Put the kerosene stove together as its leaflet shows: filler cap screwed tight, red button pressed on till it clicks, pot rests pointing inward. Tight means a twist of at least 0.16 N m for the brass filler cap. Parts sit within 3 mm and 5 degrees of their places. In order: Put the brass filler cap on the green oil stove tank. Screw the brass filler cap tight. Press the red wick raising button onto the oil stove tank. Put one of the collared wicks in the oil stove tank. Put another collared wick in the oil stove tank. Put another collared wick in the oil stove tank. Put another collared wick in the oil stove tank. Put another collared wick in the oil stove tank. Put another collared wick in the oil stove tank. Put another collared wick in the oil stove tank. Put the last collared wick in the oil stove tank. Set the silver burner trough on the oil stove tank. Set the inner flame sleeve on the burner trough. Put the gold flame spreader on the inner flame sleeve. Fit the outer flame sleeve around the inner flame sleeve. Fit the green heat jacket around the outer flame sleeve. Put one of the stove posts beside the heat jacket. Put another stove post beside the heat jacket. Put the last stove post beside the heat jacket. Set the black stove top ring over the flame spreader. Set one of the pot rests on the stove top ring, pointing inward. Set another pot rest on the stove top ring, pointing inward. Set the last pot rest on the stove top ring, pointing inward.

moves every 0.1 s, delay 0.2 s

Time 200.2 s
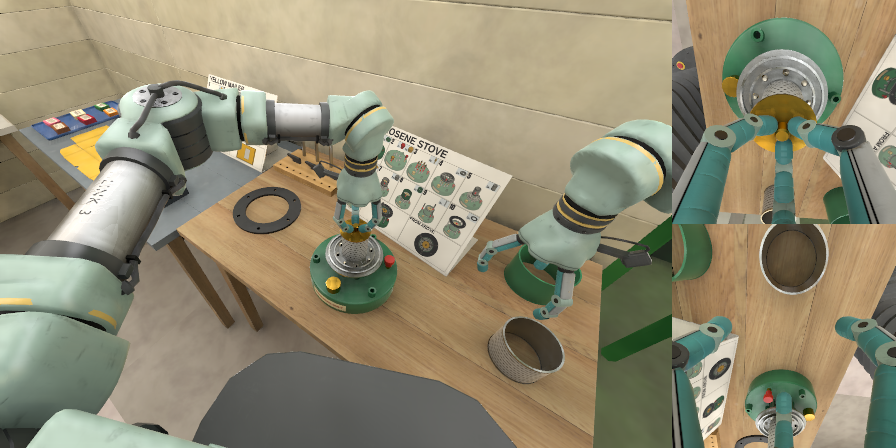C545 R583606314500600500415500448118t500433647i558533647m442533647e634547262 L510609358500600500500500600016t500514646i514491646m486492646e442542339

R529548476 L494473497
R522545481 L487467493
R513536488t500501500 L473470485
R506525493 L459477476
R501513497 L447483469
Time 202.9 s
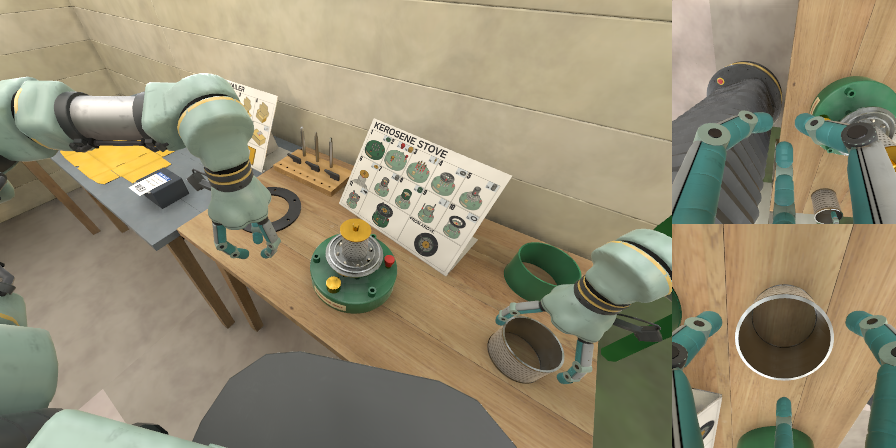C545 R597632303500600500415500448125t500429647i561535647m439535647e639558248 L462595331500600500500500600025t500521646i518490647m482490647e392535321

R499523498
R500521499
R500516499e498506505
R499509499e499501504
hold
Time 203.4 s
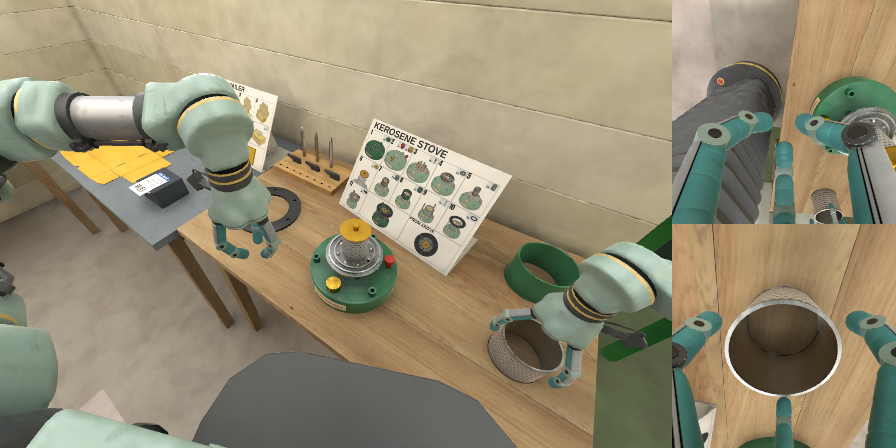C545 R597640303500600500415500448125t500429647i561535647m439535647e638562249 L462595331500600500500500600025t500521646i518490647m482490647e392535321

hold
Rt500504500i497499500m503499500
Rt500505500i496498500m504498500
hold
Ri496498500m503498500
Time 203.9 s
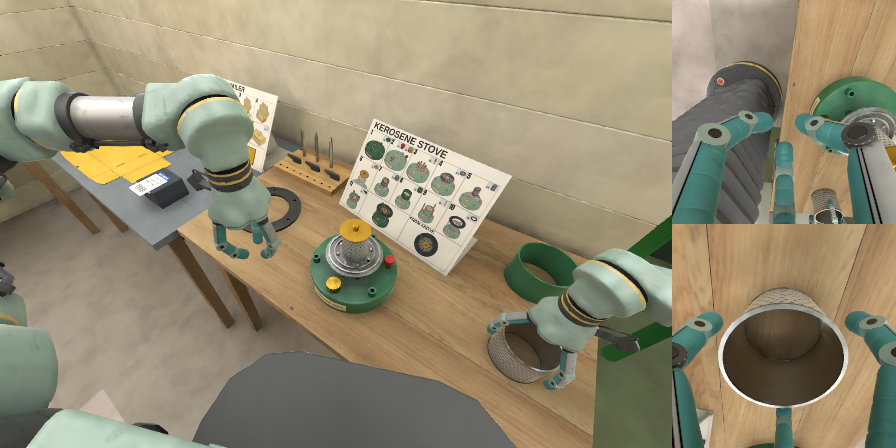C545 R597642303500600500415500448120t500432647i559534647m441534647e638561250 L462595331500600500500500600025t500521646i518490647m482490647e392535321

Rt500502500i496498500m504498500
Ri496498500
Rt500503500i496498500m504498500
Rt500503500i496498500m504498500
Rt500503500i496498500m504498500
Rt500503500i500499500m499500500
Rt500507500i489494500m510494500
Rt500516500i478487499m522487499
R499497499t500524499i468481496m532481496
R499490499
R497480501i470483496m531483496
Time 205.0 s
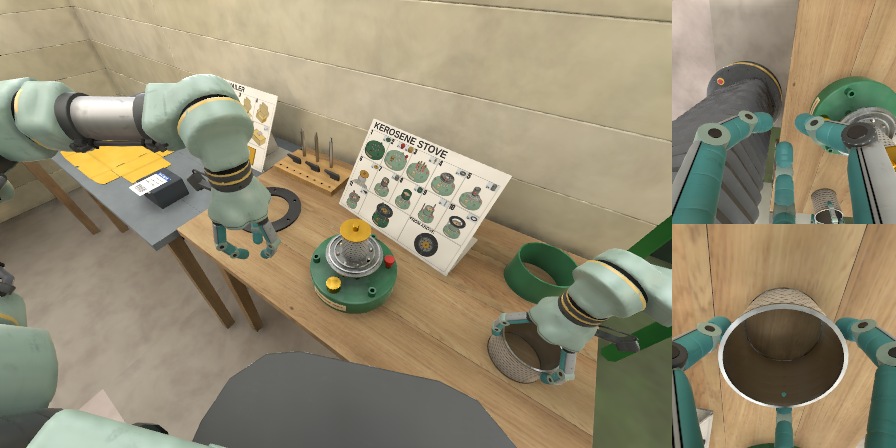C545 R597642303500600500415500448104t500438647i551530647m448530647e638561250 L462595331500600500500500600025t500521646i518490647m482490647e392535321

R488468506
R476460513m530484496
R463458521
R455460526
R451462528
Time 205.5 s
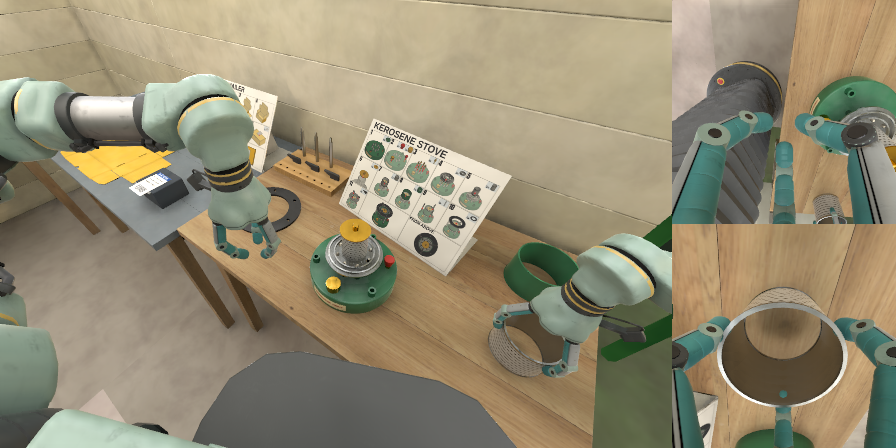C545 R592632306500600500415500448103t500438647i551529647m449529647e637557255 L462595331500600500500500600025t500521646i518490647m482490647e392535321

R450463529
R449464529
R449464528e465481551
R449464528e461478549
R450464528
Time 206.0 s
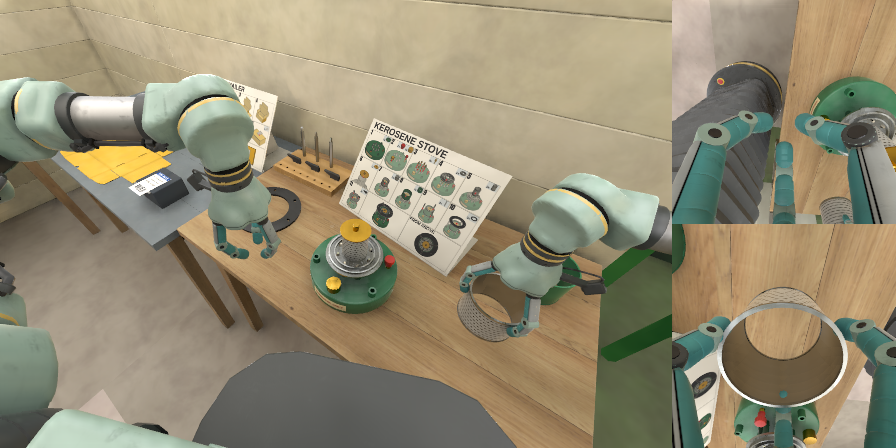C545 R572616318500600500415500448103t500438647i551529647m449529647e626551277 L462595331500600500500500600025t500521646i518490647m482490647e392535321

R450464529
R450463529501500500500
R450464529
R450464528
R450464528i471482496m531485496
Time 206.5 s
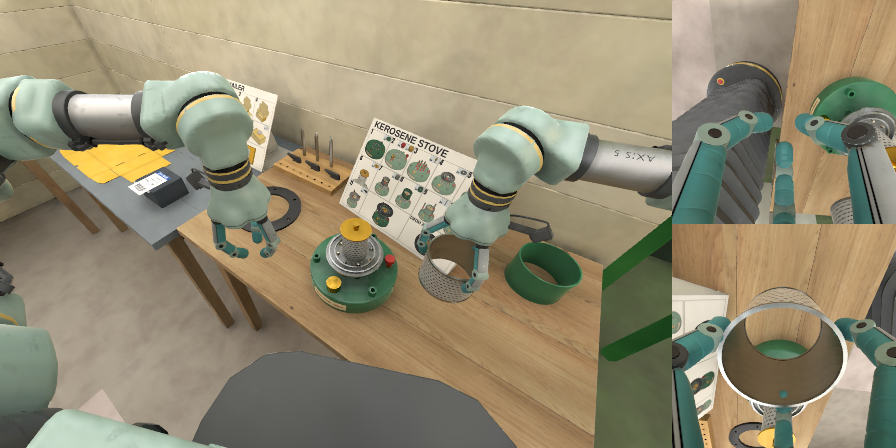C545 R551601332500600500415500448103t500438647i551529647m449529647e608540295 L462594331500600500500500600025t500521646i518490647m482490647e392535320

R450464528
R450464528
R451465528
R452468528
R454476526
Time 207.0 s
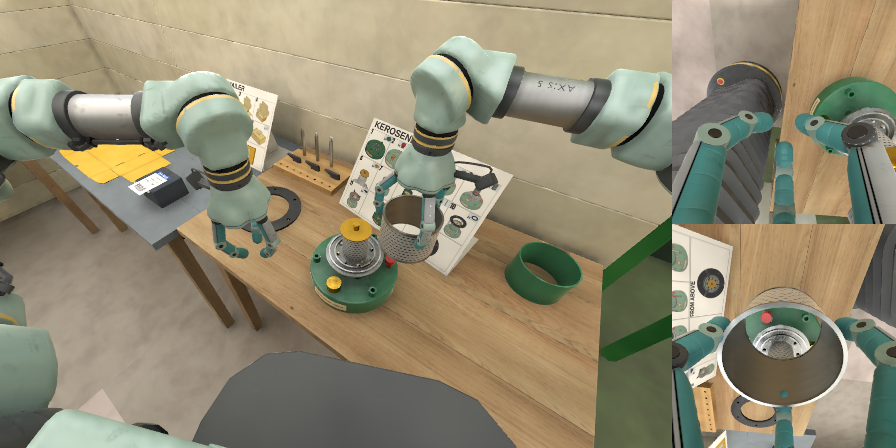C545 R530586345500600500415500448103t500438647i551529647m449529647e585530306 L462594331500600500500500600025t500521646i518490647m482490647e392535320

R461495522
R469516517t500524499m529483496
R481536511
R490547506
R497549502
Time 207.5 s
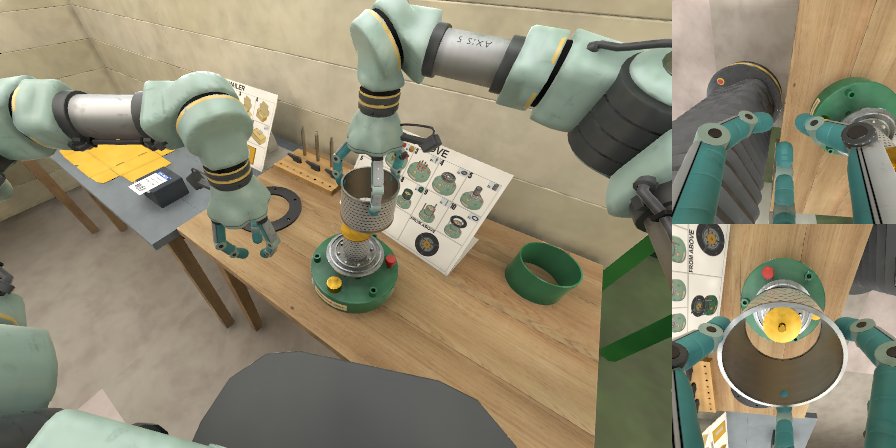C545 R513583355500600500415500448103t500438647i551529647m449529647e567530312 L462594331500600500500500600025t500521646i518490647m482490647e393535321

R500547499
R501544498
R501542498
R501535498
R501526498
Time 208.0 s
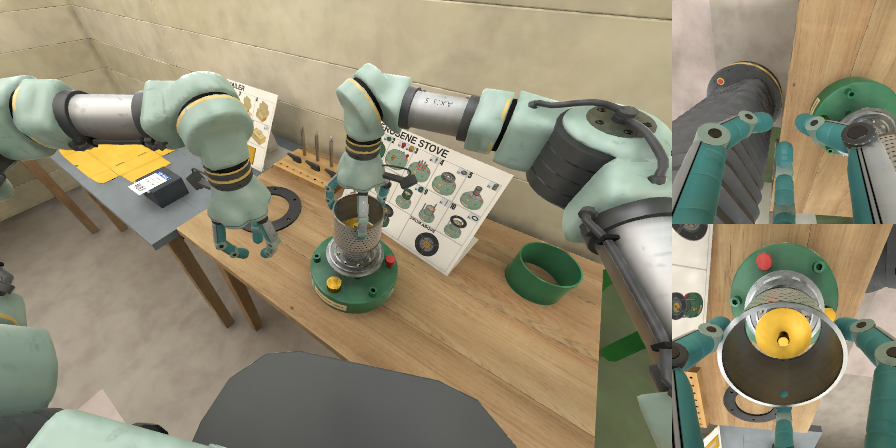C545 R511604357500600500415500448103t500438647i551529647m449529647e567544314 L462594331500600500500500600025t500521646i518490647m482490647e393535320

R501515498
hold
hold
hold
hold
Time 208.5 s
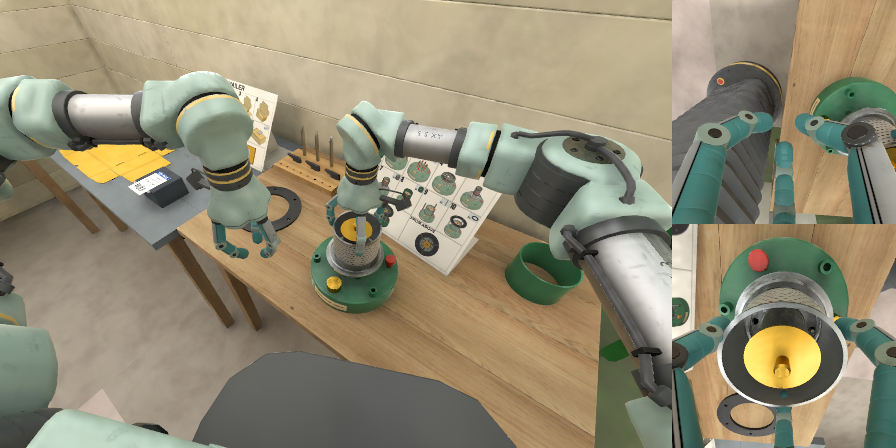C545 R511613357500600500415500448103t500438647i551529647m449529647e567549314 L462594331500600500500500600025t500521646i518490647m482490647e393535320

hold
hold
R502498498
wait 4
R500498499
R499499499
hold
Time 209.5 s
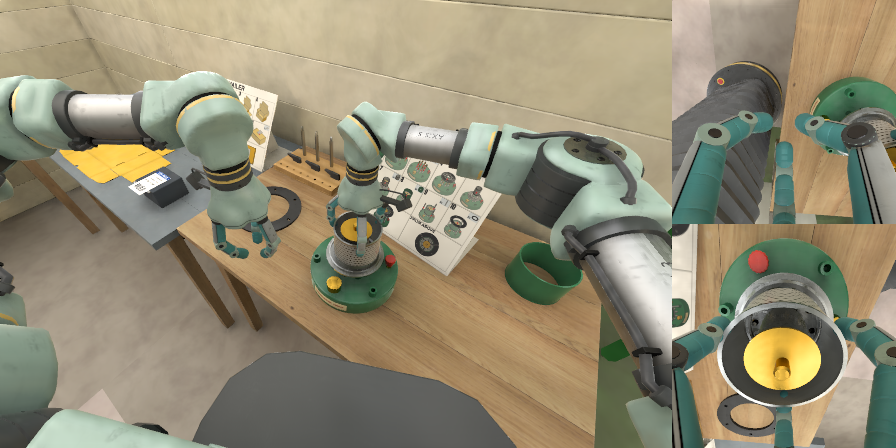C545 R511613357500600500415500448103t500438647i551529647m449529647e568548314 L462594331500600500500500600025t500521646i518490647m482490647e393535320

hold
R501500498
R501501498
R501503498
R501503498
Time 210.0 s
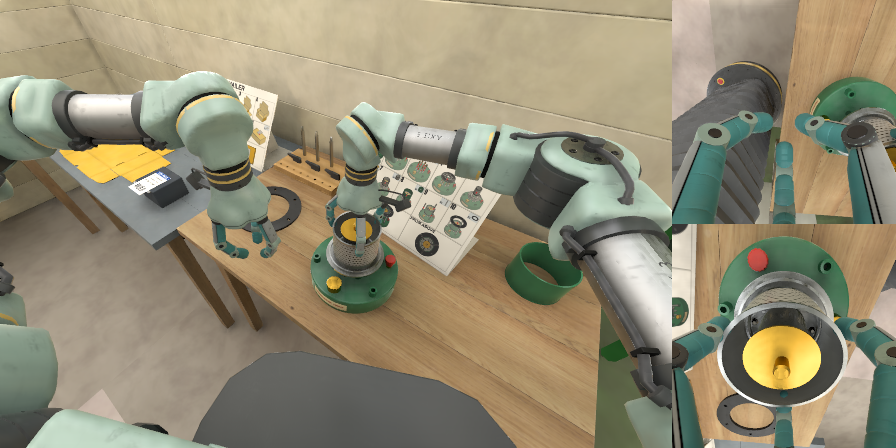C545 R510614357500600500415500448103t500438647i551529647m449529647e567549315 L462594331500600500500500600025t500521646i518490647m482490647e393535320

R501504499
R501504499
hold
hold
R501499498
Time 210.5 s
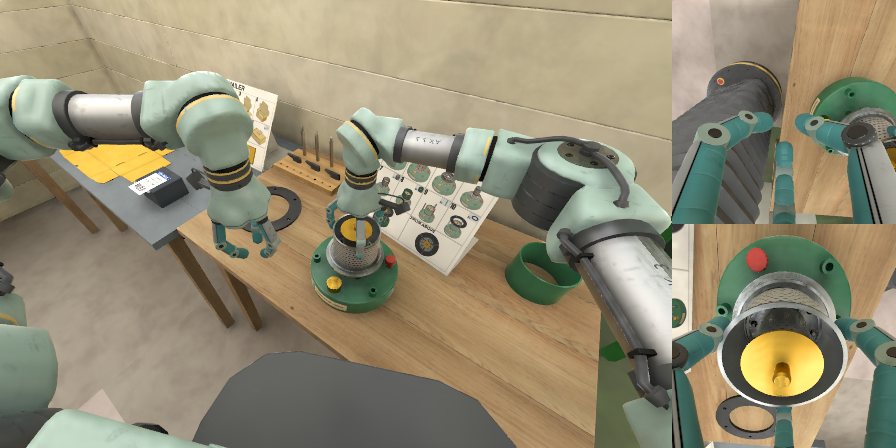C545 R511616357500600500415500448103t500438647i551529647m449529647e567550315 L462594331500600500500500600025t500521646i518490647m482490647e393535320

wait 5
R501500498
hold
hold
R501499498t500512500i485490499m515491499
Rt500501500i500500501m501500500
R501498498t500499500i501501500m499501500
Rt500498500i502501500m498501500
R500497498500500500500t500497500i503501500m497502500
R500495499t500493500i507504500m493504500
R500489499t500494500
R501481499t500497500
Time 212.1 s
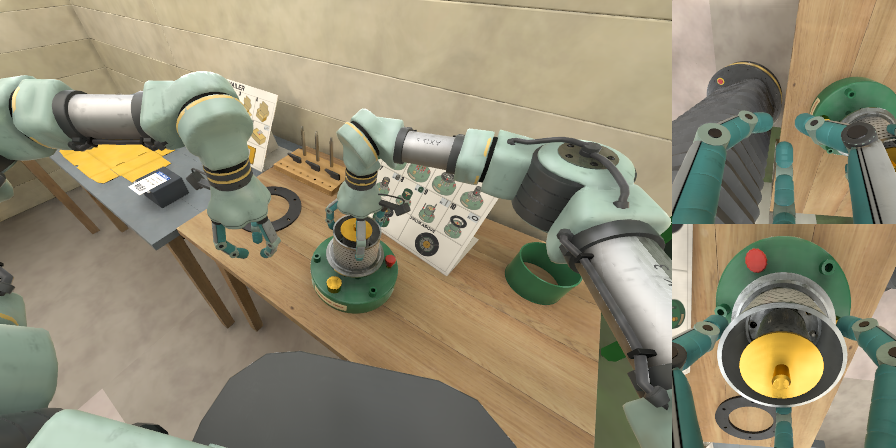C545 R510616356500600500415500448113t500433647i556531647m445532647e567550315 L462594331500600500500500600025t500521646i518490647m482490647e393535320

R504471498
R509465498t500499500i502502500m498501500
R525467497t500490500i509506500m491506500
R543473497i511507500m489507500
R560485496
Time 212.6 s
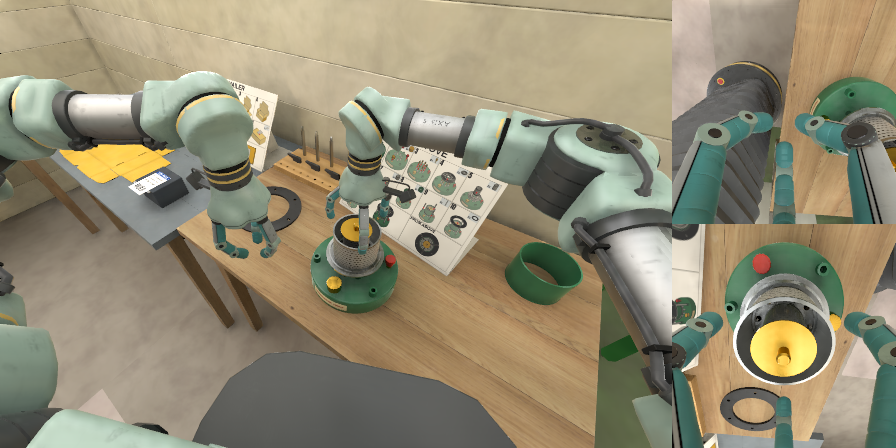C545 R513605356500600500415500448129t500427647i563536647m437536647e570543314 L462594331500600500500500600025t500521646i518490647m482490647e393535320

R570496495t500496500
R574505495
R574510495e551509479
R573513495e548511477
R573515495e545513476
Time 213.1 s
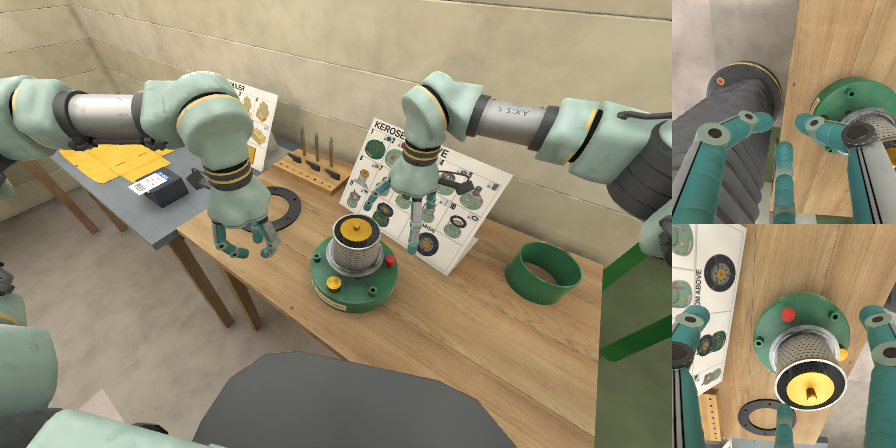C545 R541603355500600500415500448142t500418647i571541647m429541647e592541305 L462594331500600500500500600025t500521646i518490647m482490647e392535320

R574516496
R574516495
R574516495
R573516495
R573516496
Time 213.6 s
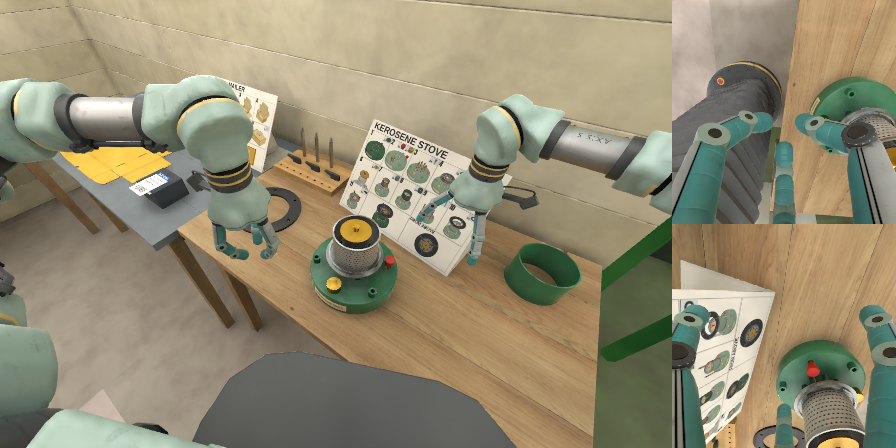C545 R573611353500600500415500448142t500418647i571541647m429541647e611547293 L462595331500600500500500600025t500521646i518490647m482490647e392535321

R573515496
R573515496
R573516495
R572517495
R571518495
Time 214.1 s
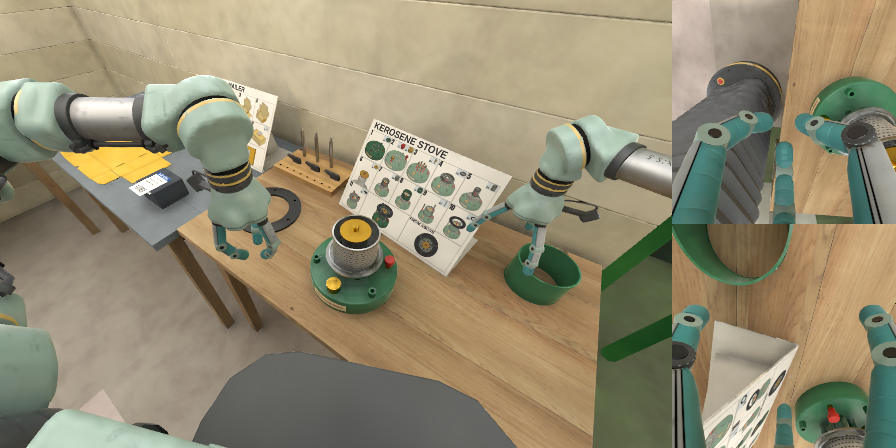C545 R604618351500600500415500448142t500418647i571541647m429541647e621550283 L462595331500600500500500600025t500521646i518490647m482490647e392535321

R565521496
R556524496
R538523497
R522519498
hold
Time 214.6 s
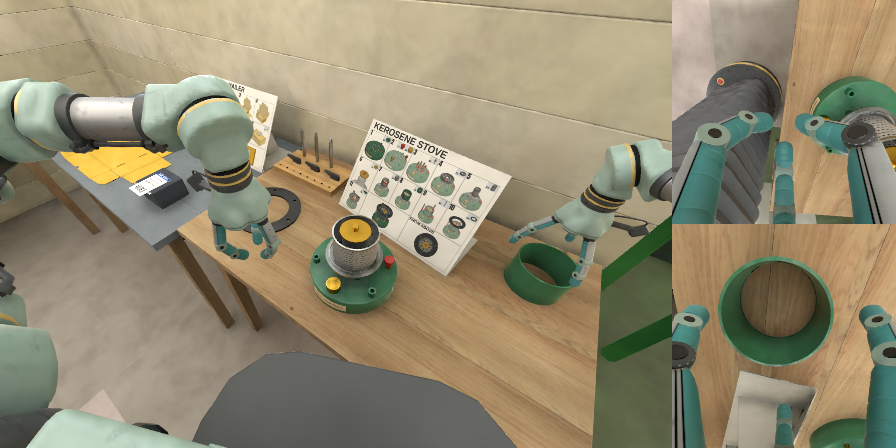C545 R630628350499600500415499448142t500418647i571541647m429541647e623556280 L462595331500600500500500600025t500521646i518490647m482490647e392535321

R502504498
hold
R499499498
hold
hold
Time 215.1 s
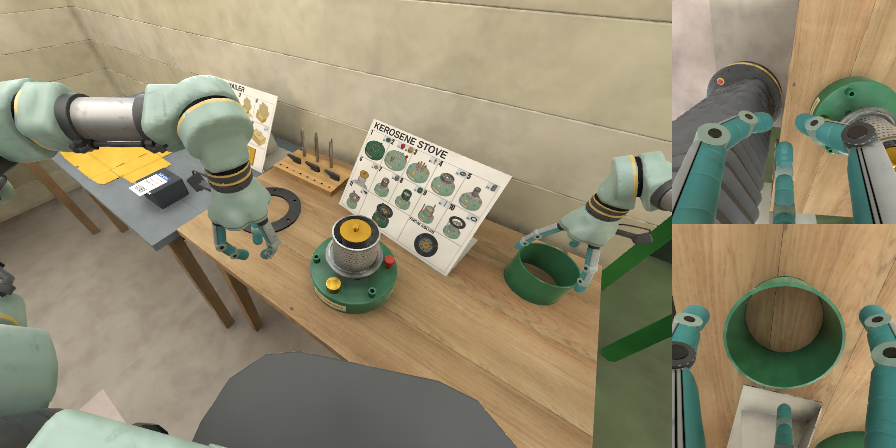C545 R633631350500600500415500448142t500418647i571541647m429541647e623558280 L462595331500600500500500600025t500521646i518490647m482490647e392535321

hold
R499498499
R498497499
R497497499
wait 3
R499504499
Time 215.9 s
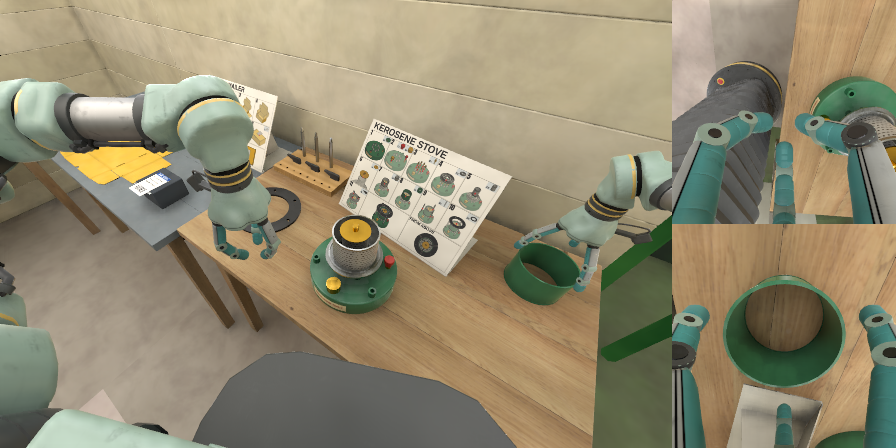C545 R632631350500600500415500448142t500418647i571541647m429541647e623558280 L462595331500600500500500600025t500521646i518490647m482490647e392535321

R499511499
R498519499
R498523499
R499522499
R499517498
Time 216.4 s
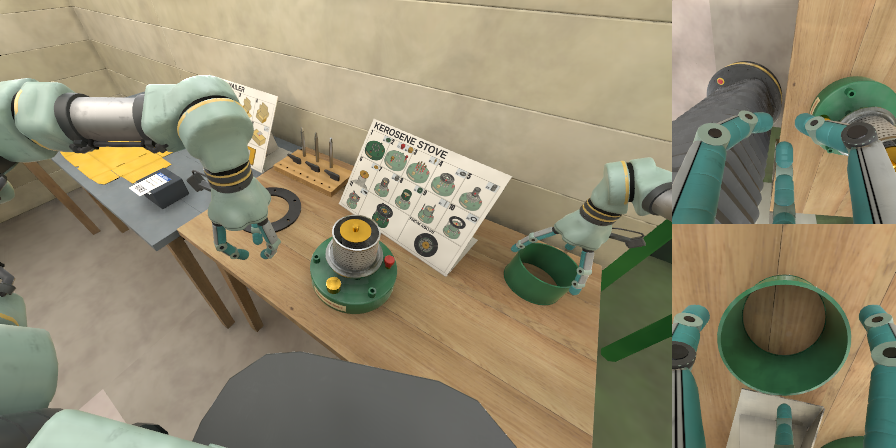C545 R632637350500600500415500448142t500418647i571541647m429541647e622561281 L462595331500600500500500600025t500521646i518490647m482490647e392535321

R499509498
hold
hold
Rt500504500i496498500m504498500
Rt500505500i496497500m504497500
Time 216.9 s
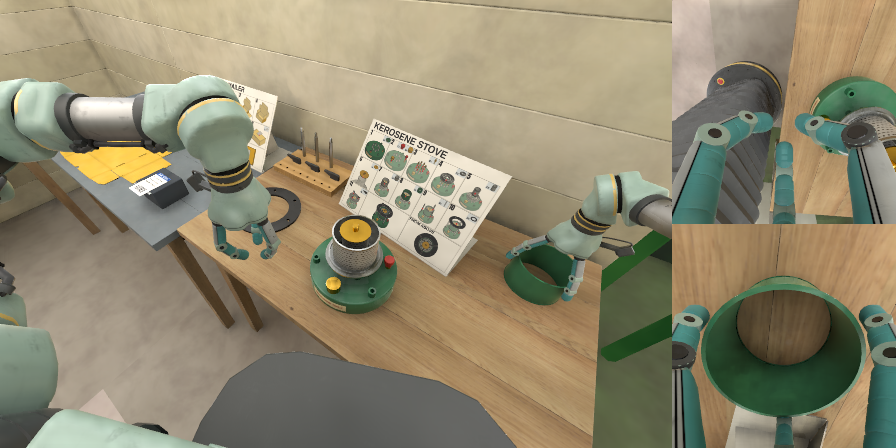C545 R632642350500600500415500448142t500420647i569540647m431540647e621564282 L462595331500600500500500600025t500521646i518490647m482490647e392535321

hold
Rt500503499i497498499m503498499
Rt500503500i497498500m503498500
Rt500503500i497498500m504498500
R499497499t500498500i496498500m500501500
R499490499t500505502i493496502m508496502
R498479499t500518504i478487504m523486504
R496462498t500531503i464479501m538477501
R491448497t500533502i460477499m541474499
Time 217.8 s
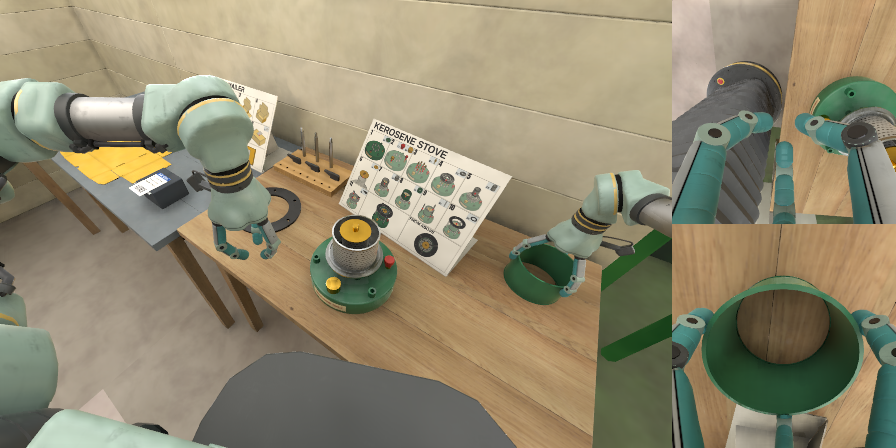C545 R632639350500600500415500448132t500425647i563536647m436538647e622562281 L462595331500600500500500600025t500521646i518490647m482490647e392535321

R481441494
R469444491i461476499m541474499
R456455488i461475499
R447465487
R440473487
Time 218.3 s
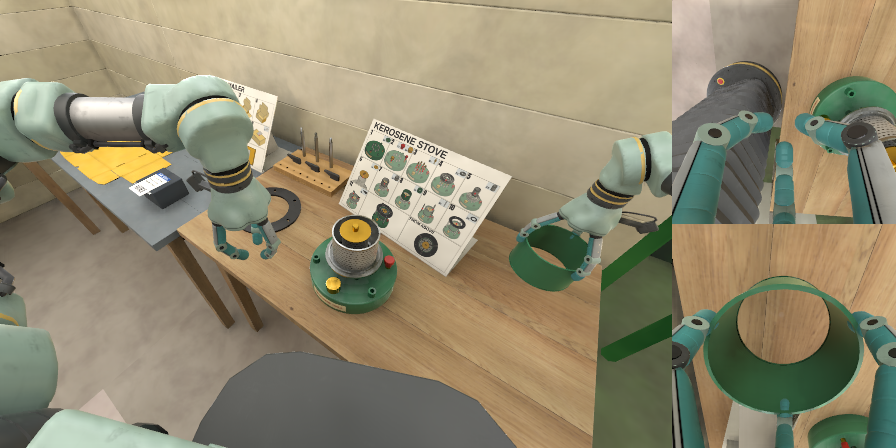C545 R623618348500600501415501448130t500426647i562537647m437538647e625550277 L462595331500600500500500600025t500521646i518490647m482490647e392535321

R438477488
R437478489
R436478491m540473499
R436478493
R436478495
